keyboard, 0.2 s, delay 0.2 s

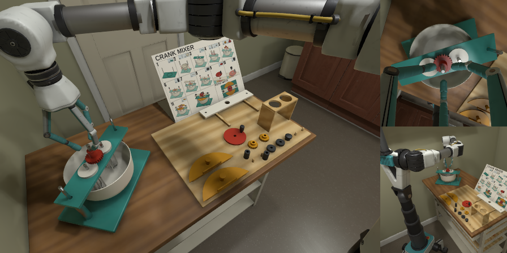R -305 407 364, -1 100 0, 86 1 51, 35, tips 0 -24 199, 21 12 199, -20 12 199. Base. Camera 616, -3 70 72, 100 5 0

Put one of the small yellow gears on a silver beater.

> d41 f12 w11 x3 thumb 0 -5 2 index 6 4 3 middle -8 5 3
